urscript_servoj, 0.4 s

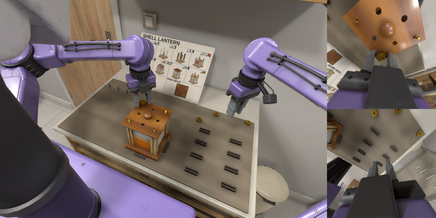R joints 142 38 48 93 -20 -102 20, 514 -218 218, 0 0 -100, 76 -65 0, 24. L joints 118 40 81 107 -30 -113 -30, 447 114 186, 0 0 -100, -73 68 -1, 37. Torso joints 723. Base. Camera 39 -136 626, 65 26 -71, 40 -92 3
servoj([2.4770, 0.6568, 0.8331, 1.6177, -0.3442, -1.7852, 0.3533]) # right
rq_move(190) # right
servoj([2.0601, 0.6910, 1.4122, 1.8648, -0.5255, -1.9677, -0.5273]) # left
rq_move(155) # left
set_torso([0.723])
set_base([0.000, 0.000, 0.0000])

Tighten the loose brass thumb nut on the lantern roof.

servoj([2.0602, 0.6903, 1.4124, 1.8652, -0.5255, -1.9676, -0.5263]) # left
rq_move(255) # left
